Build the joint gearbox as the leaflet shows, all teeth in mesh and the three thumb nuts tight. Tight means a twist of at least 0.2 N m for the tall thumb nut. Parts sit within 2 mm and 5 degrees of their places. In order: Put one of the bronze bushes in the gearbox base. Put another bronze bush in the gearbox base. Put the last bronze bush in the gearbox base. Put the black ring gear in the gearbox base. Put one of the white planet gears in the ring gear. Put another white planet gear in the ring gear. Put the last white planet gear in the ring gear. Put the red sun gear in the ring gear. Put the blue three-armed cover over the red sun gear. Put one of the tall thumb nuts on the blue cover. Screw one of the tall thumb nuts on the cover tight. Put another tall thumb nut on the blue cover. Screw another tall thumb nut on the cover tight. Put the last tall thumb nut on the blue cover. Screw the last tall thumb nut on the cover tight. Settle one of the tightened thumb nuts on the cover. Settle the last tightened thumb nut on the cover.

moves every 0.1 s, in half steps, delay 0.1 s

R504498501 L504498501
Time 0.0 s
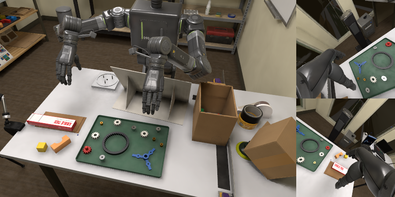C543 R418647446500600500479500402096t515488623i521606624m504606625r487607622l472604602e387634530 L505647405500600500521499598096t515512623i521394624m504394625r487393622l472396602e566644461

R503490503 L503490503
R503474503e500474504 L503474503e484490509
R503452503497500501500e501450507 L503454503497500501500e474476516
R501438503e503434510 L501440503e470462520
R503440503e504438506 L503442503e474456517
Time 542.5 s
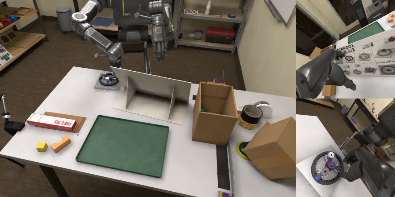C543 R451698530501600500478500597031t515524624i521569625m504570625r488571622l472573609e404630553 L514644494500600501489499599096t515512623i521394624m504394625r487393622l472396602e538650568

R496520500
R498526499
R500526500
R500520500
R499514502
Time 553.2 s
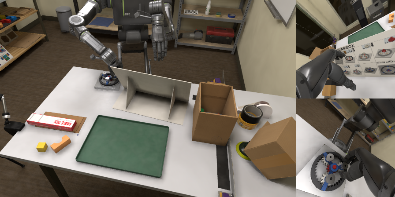C543 R450705530501600500508500600031t515523625i521569626m504570625r487570622l472572609e399635555 L514644494500600501489499599096t515512623i521394624m504394625r487393622l472396602e538650569

R502498501500462500500e530498490
R502498501500460500500e529498492
R501496503500464500500e524496494
R501498503500476500500
hold
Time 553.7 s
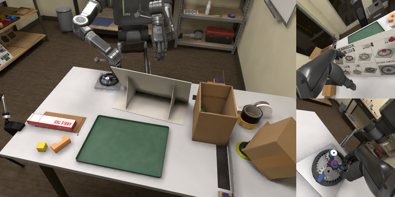C543 R450705530501600501479499598031t515523625i521569626m504570625r487570622l472572609e405634554 L514644494500600501489499599096t515512623i521394624m504394625r487393622l472396602e538650568

hold
hold
Rt500505500i500496500m500497500r500496500l501496500
R500498504t500506500i500494500m500495500r500494500l501495500
Rt500506500i500494500m500495500r500494500l500495500
Rt500505500i500499500m500495500r500494500l500495500
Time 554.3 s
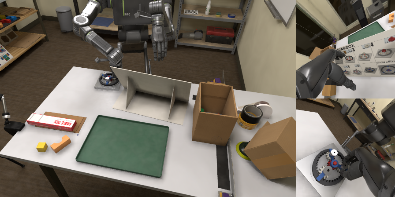C543 R450705530501600501478499598021t515529625i521565626m504565625r487565622l473567609e405634554 L514644494500600501489499599096t515512623i521394624m504394625r487393622l472396602e538650568

Rt500502500m500495500r500494500l500495500
Rt500500499m500495500r500494500l500495500
Rt501509497i500494498m500499499r500497500l500496500
Rt502523492i499487496m500496497
Rt503529490i499484495m501494497
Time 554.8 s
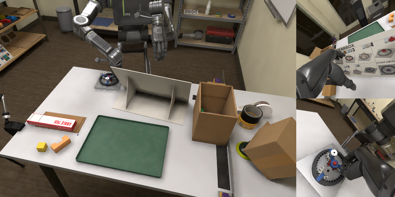C543 R450705530501600501478499598017t515531624i521564625m504562625r487558622l472560609e405634554 L514644494500600501489499599096t515512623i521394624m504394625r487393622l472396602e538650568

Rt503527490
Rt503527489i499483494m501493497
Rt504530487i499481493m500491496
Rt504533484i499479492
Rt505535483i500478492m501490496
Rm501491496
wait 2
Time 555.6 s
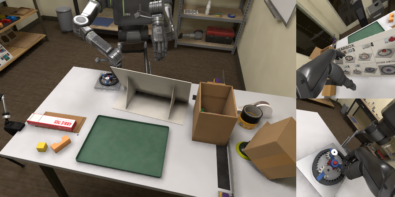C543 R451705530501600501478499598014t515533624i523564625m504562625r487558622l472560609e405634554 L514644494500600501489499599096t515512623i521394624m504394625r487393622l472396602e538650568

R499498504500514500500
R499498504500528500500
R498498506502538501500
R498498506502540501500
R500498506500540500500t509534484m501489496
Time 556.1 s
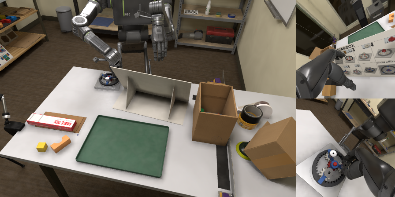C543 R450705530501600501495499600014t511533624i524563625m504562625r487558622l472560609e401635555 L514644494500600501489499599096t515512623i521394624m504394625r487393622l472396602e538650568

R500496504500538500500
R500496504500526500500t513534484m501488495e483498504
hold
hold
Rt515535483
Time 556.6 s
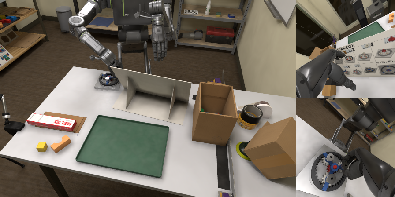C543 R450705530501600501516499599014t510533624i524562625m504563625r487558622l472560609e398635555 L514644494500600501489499599096t515512623i521394624m504394625r487393622l472396602e538650568

hold
R500498504500504500500
R500498504500512500500
R501498503500516500500
hold
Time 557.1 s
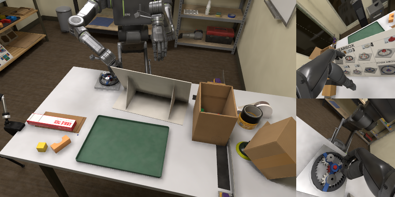C543 R450705530501600501520499598014t515533624i524562625m504563625r487558622l472560609e397635556 L514644494500600501489499599096t515512623i521394624m504394625r487393622l472396602e538650568

hold
hold
R503498503500508500500
R503498503500512500500
hold
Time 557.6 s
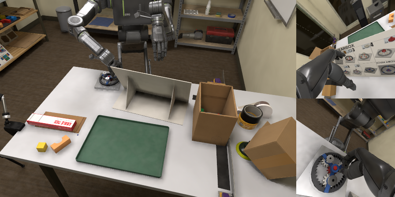C543 R450705530501600501526499597014t515533624i524562625m504564625r487558622l472560609e396636556 L514644494500600501489499599096t515512623i521394624m504394625r487393622l472396602e538650568

hold
hold
R503498503500508500500t511534483i496481492m500486494
R503498503500514500500
hold
R508496501498506499500t499524488i499482492m502485493r500498500l500498500
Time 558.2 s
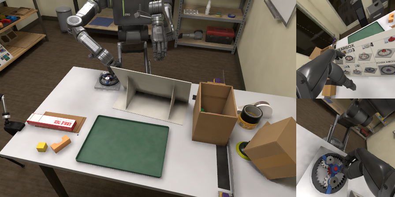C543 R449706531501600502532498595000t527552617i520556623m503559624r487558622l472560609e394636557 L514644494500600501489499599096t515512623i521394624m504394625r487393622l472396602e538650568

Rt493513494i500486495m501493498
Rr500498500l500498500
Rt492511495i501486495m500494498r500498500l500498500
R501498503500500500500t492512493i501485493m501492497r500497500l500497500
Rt492512493i500484493
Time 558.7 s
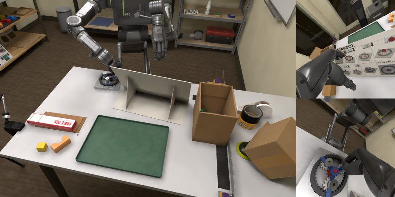C543 R450706531501600502533498594000t529557616i520555624m504556624r487555622l472557609e394636557 L514644494500600501489499599096t515512623i521394624m504394625r487393622l472396602e538650568

Rt491513493
R499498497r500499500l500499500
R499498497m500494497
R501498503500500500500t492513492i500484493m500493497r500499500l500499500
hold
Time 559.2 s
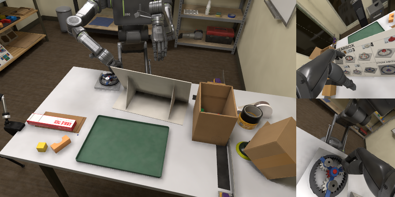C543 R450706531500600502532498595000t527558616i517554623m505553623r487552622l472554609e394636557 L514643494500600501489499599096t515512623i521394624m504394625r487393622l472396602e538650568

hold
Rr500499500l500499500
hold
Rt496509494i503486494m500496498r500500499l500501500
Rt493495502i503494498m500504501r500507500l499507501
Rt489474507i503509501m500513502r500516501l499514501
Rt488468508i502516502m500518502r500517500l500515500
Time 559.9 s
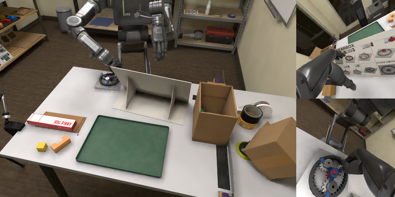C543 R451706532501600502532497595000t528557616i519553623m505554623r487556622l471558610e394637557 L514644494500600501489499599096t515512623i521394624m504394625r487393622l472396602e538650568

Rt489468508i501516502l501509499
Rt488468508i501511502r500505499l501507499
Rt486468506r500502500
Rt485471503
Rt488482500
